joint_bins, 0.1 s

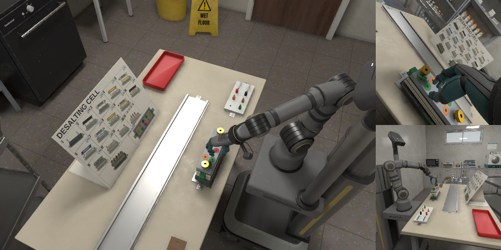R joints -39 -24 10 123 -23 52 49, 311 220 134, 0 1 -100, 99 17 1, 17, tips 13 24 104, 20 54 105, 6 54 105. Torso joints 386. Base. Camera 189 754 1033, 24 -54 -80, -92 -40 0

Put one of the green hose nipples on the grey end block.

129 133 128 125 127 125 129 55 128 128 128 128 128 128 128 128 128 128 128 128 128
